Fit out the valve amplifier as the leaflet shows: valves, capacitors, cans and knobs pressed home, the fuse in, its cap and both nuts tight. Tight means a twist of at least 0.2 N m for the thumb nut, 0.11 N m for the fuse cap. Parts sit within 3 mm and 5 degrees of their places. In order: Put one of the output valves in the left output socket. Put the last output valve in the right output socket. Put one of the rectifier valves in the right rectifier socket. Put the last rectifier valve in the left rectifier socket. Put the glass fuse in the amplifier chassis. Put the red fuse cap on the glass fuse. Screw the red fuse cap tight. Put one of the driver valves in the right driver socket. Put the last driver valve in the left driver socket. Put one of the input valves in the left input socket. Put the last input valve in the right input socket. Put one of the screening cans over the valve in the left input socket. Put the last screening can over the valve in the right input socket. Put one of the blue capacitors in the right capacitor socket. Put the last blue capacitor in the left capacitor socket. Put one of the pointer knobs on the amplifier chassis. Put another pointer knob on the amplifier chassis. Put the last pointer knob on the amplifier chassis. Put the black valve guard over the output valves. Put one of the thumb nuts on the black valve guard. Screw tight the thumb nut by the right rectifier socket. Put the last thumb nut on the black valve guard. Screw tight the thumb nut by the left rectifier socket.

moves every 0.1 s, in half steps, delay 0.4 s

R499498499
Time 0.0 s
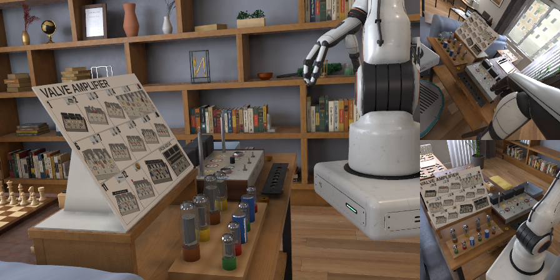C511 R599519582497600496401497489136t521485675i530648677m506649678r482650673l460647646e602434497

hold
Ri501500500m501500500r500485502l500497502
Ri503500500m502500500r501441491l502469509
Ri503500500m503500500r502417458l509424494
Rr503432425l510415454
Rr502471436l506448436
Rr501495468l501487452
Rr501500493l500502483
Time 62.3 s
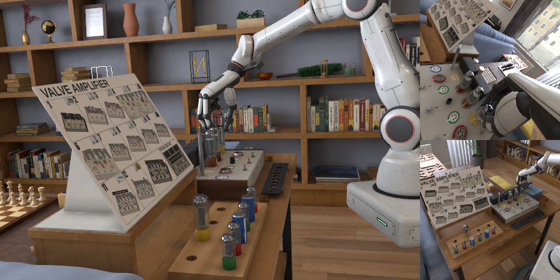C511 R503555593498600496404496473023t521542676i534587678m509586678r486561579l469560572e607465540

hold
hold
R503508500
R503512503
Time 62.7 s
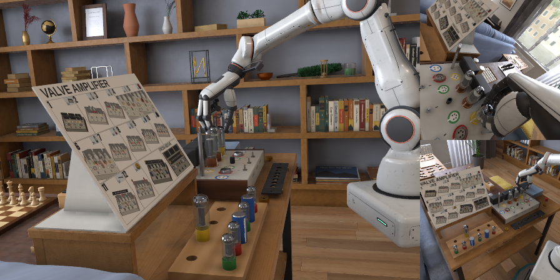C511 R503556593498600496404496473023t521542676i534587678m509586678r486561579l469560572e607465540

R501514501
R503516500
R501518499
R501520499
R501522499
R503520500
R504522498
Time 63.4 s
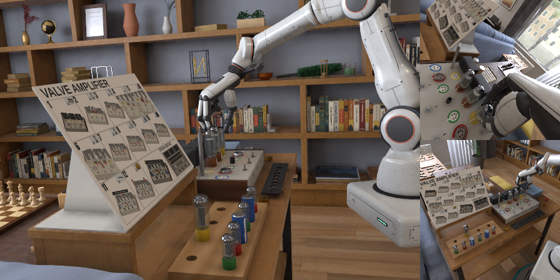C511 R503556593497600496404496473023t521542676i534587678m509586677r486561579l469560572e607465541

R503524497
R501524499
hold
hold
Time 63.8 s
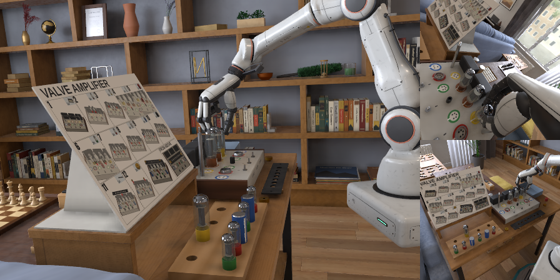C511 R503557593497600496404496473023t521542676i534587678m509586677r486561579l469560572e607465541

R503518500
R504510498
R503504497
R501500499
R501496499
R503494500
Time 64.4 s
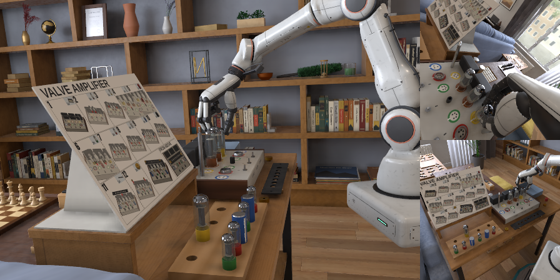C511 R503557593497600496404496473023t521542676i534587678m509586677r486561579l469560572e607465541

hold
R501494499
hold
hold
R501496499t501515496i499492498m500493497
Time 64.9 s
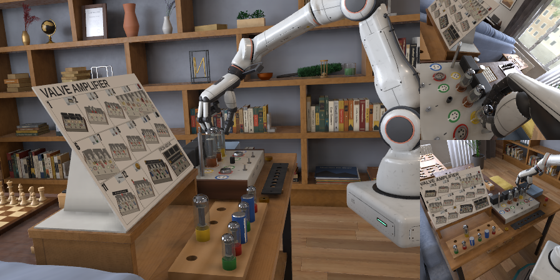C511 R503557593498600496404497473023t521542676i534587678m509586677r486561579l469560572e607465541

Rt500501500i500499500m500499500
R503498497t500499500i500501500m500501500
Rt500499500i499502500m500502500
Rt500499499i500502499m500502499
Rt500498500i500502500m500503500
Rt500495500i500507500m500508500r500498505l501498504
Rt500496500i499506500m500508500l500498504
Rt501499500m500505500r500496506l501497508
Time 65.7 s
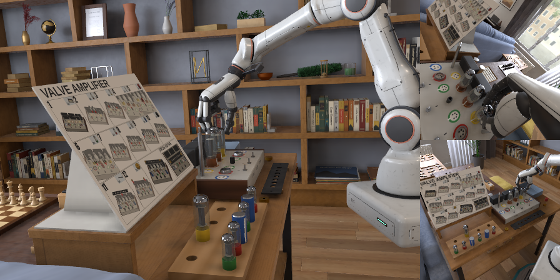C511 R503557593497600496404496473027t521539676i535589678m509587678r486561579l469560572e607465541

R501496501r500498507l500499505
R503478500r500499506l500500504
R501454499r500500506l501498504
R501426499r500500503l501499504
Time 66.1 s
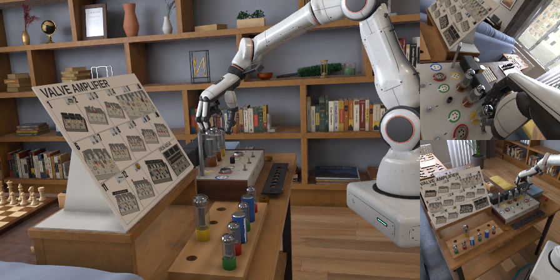C511 R503557593498600496404497473040t521535676i534596678m509596678r486559584l469558576e607465541

R502410491t500499500i500501500m500501500r500500503
R504424460
R502448429
R501476409500498500500
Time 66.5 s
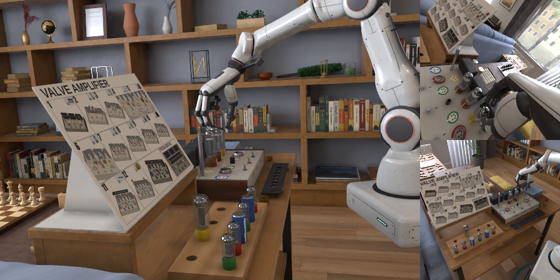C511 R503550593498600496404496473039t522536676i534596678m509597678r486557592l470555583e608465540

R502490402500496500500i500501500m500501500
R505498399
R504498398499498499500
R504498401499498499500
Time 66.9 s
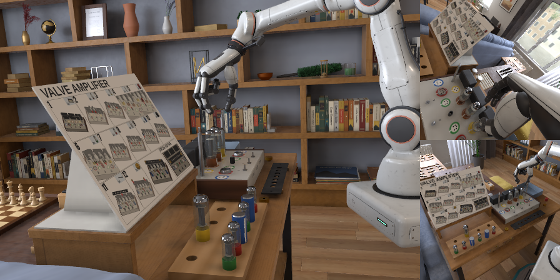C511 R504536583497600496404496473041t521535676i534597678m509598678r486557594l470556585e613462533

R504498401497496500500t500499500
R502496402
R501498401499498501500
R500500400
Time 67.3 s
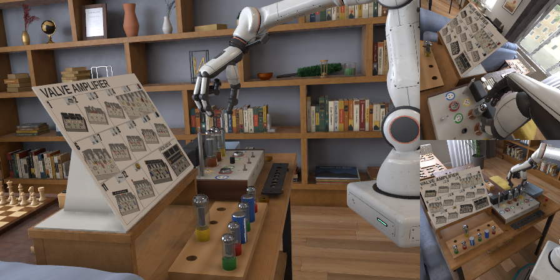C511 R504536563498600497404497472042t521535676i534598678m509598678r486557594l470556585e622460524

R497502400497498500500
R491504400497496500500
R487506402i500501500m500501500
R484508402499498501500
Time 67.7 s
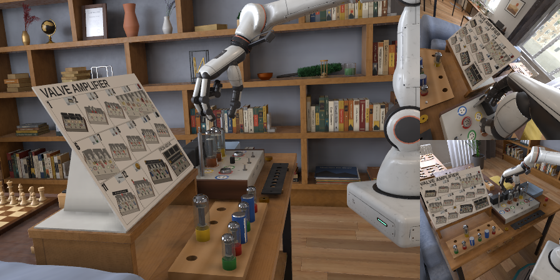C511 R504536538498600496405497470043t521535676i534598678m509598678r486557594l470556585e630459519

R483508403499498501500
R481510405
R480512403499498501500
R480512400497496500500
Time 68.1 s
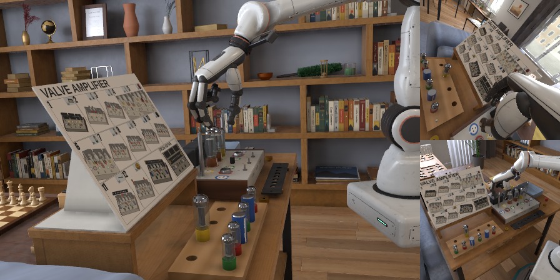C511 R502537516498600496405497468043t521535676i534599678m509599678r486557594l470556585e634460518

R481510402
R481510402497498503500
R480510403497498503500
R481510405
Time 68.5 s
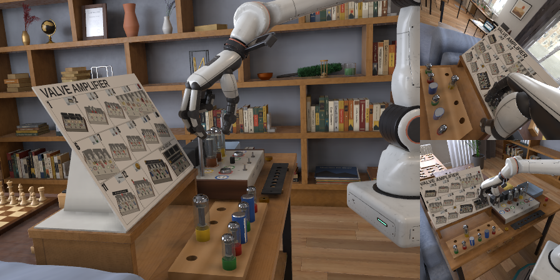C511 R498539497499600497406498467044t521535676i534599678m509599678r486557594l470556585e631459519

R481512405499498501500
R480520406
R482530413497498500500
R487548443496498502500
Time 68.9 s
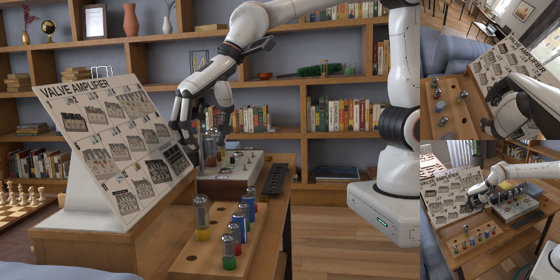C511 R493542472499600497406498465044t521534676i534599678m509599678r486557594l470556585e623460518

R494560473
R498554493
R499538501
R500520506
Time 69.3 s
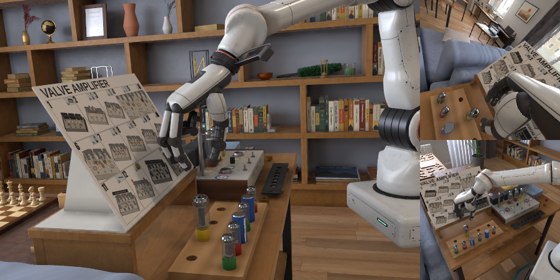C511 R489547452499600497407498464044t521535676i534599678m509599678r486557594l470556585e613461512

hold
hold
hold
hold
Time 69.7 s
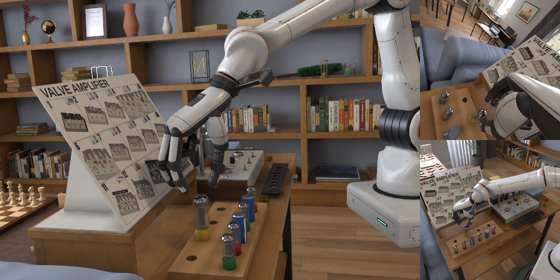C511 R489558450499600496407497464044t521534676i534599678m509599678r486557594l470556585e609462510

R502498504
R500498506
hold
hold
hold
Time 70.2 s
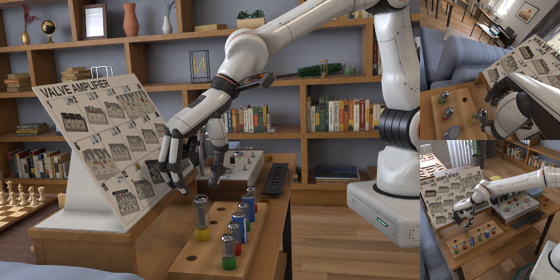C511 R488558450498600495407497464044t521534676i534599678m509599678r486557594l470556585e609462510

R503504503
R503512503
R503520503
R501524501
R501526501
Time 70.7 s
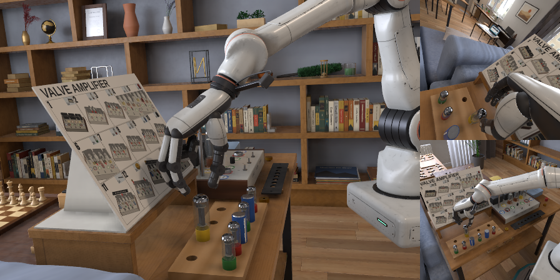C511 R488558451498600495407497464044t521534676i534599678m509599678r486557594l470556585e609462510

R503526500
R503520500
R503510503
R503502503
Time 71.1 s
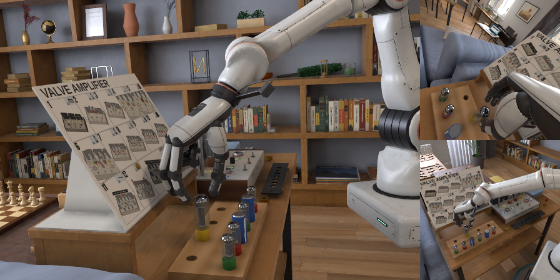C511 R488563451498600495407497464044t521534676i534599678m509599678r486557594l470556585e607463510

R501500501
hold
hold
Rt500501500i500498500m500498500
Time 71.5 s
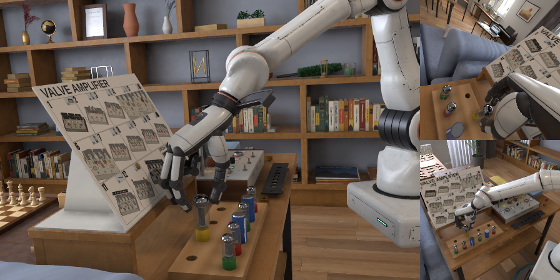C511 R489567451498600495407497464044t521534676i534599678m509599678r486557594l470556585e606463509

Rt500503500i500496500m500495500
Ri500496500
Rt500503500i500496500m500495500
Rt500503500i500496500m500495500
Ri500496500m500495500
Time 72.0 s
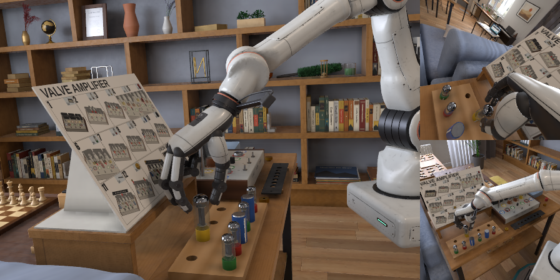C511 R489568451498600495407497464042t521535676i534598678m509598678r486557594l470556585e606463509

Rt500503500i500496500m500495500
Ri500496500m500495500
Rt500498500i500495500m500499500
Ri500498500m500501500
